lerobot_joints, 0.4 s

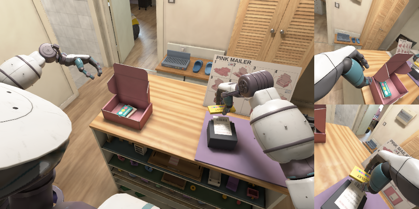R joints 79 56 -39 106 69 -75 8, 758 -302 1052, 3 0 -100, 88 48 3, 39, tips 21 26 153, 29 86 155, 6 86 155. L joints 73 68 -37 88 118 -62 16, 743 394 1085, -17 -77 -61, -98 15 9, 34, tips 21 -31 153, 30 -85 155, 6 -85 154. Torso joints 450. Base. Camera 78 -266 1649, 67 29 -68, 38 -93 -3
{"right_j1.pos": 79.5, "right_j2.pos": 56.2, "right_j3.pos": -38.6, "right_j4.pos": 105.5, "right_j5.pos": 69.1, "right_j6.pos": -75.3, "right_j7.pos": 7.8, "right_grip.pos": 33, "right_thumb_x.pos": 21.4, "right_thumb_y.pos": 26.2, "right_thumb_z.pos": 153.3, "right_index_x.pos": 29.4, "right_index_y.pos": 86.0, "right_index_z.pos": 154.7, "right_middle_x.pos": 5.6, "right_middle_y.pos": 85.8, "right_middle_z.pos": 155.0, "left_j1.pos": 73.2, "left_j2.pos": 68.1, "left_j3.pos": -37.2, "left_j4.pos": 88.0, "left_j5.pos": 117.6, "left_j6.pos": -62.0, "left_j7.pos": 16.4, "left_grip.pos": 28, "left_thumb_x.pos": 21.5, "left_thumb_y.pos": -30.9, "left_thumb_z.pos": 153.1, "left_index_x.pos": 30.0, "left_index_y.pos": -85.0, "left_index_z.pos": 154.7, "left_middle_x.pos": 5.7, "left_middle_y.pos": -85.3, "left_middle_z.pos": 154.3, "t1.pos": 450.3, "forward.pos": 0.0, "left.pos": 0.0, "turn_left.pos": 0.0}

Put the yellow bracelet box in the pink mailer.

{"right_j1.pos": 80.3, "right_j2.pos": 52.7, "right_j3.pos": -40.6, "right_j4.pos": 111.2, "right_j5.pos": 76.4, "right_j6.pos": -76.5, "right_j7.pos": -0.9, "right_grip.pos": 21, "right_thumb_x.pos": 23.3, "right_thumb_y.pos": 47.1, "right_thumb_z.pos": 148.6, "right_index_x.pos": 29.1, "right_index_y.pos": 72.7, "right_index_z.pos": 151.6, "right_middle_x.pos": 6.5, "right_middle_y.pos": 77.7, "right_middle_z.pos": 151.8, "left_j1.pos": 73.3, "left_j2.pos": 68.1, "left_j3.pos": -37.2, "left_j4.pos": 88.0, "left_j5.pos": 117.6, "left_j6.pos": -62.0, "left_j7.pos": 16.4, "left_grip.pos": 28, "left_thumb_x.pos": 21.3, "left_thumb_y.pos": -30.8, "left_thumb_z.pos": 153.8, "left_index_x.pos": 29.7, "left_index_y.pos": -85.0, "left_index_z.pos": 155.1, "left_middle_x.pos": 6.2, "left_middle_y.pos": -85.5, "left_middle_z.pos": 154.1, "t1.pos": 449.6, "forward.pos": 0.0, "left.pos": 0.0, "turn_left.pos": 0.0}
